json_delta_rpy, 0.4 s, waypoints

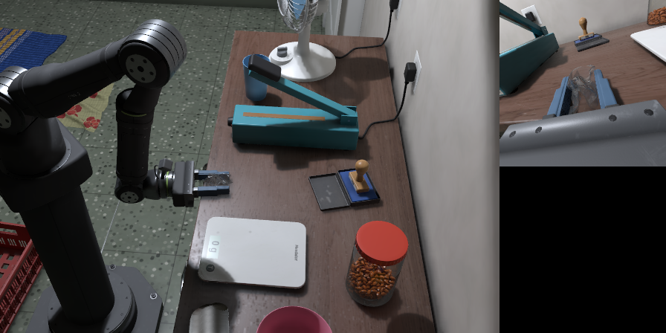R 382 312 831, 62 79 0, 79 -62 0, 37. Camera 1104 -221 1759, -55 46 -70, 64 77 0

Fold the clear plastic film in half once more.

{"arm": {"position": {"x": -2.9, "y": 2.5, "z": -2.0}, "rotation": {"roll": -0.3, "pitch": -0.4, "yaw": 0.5}}}
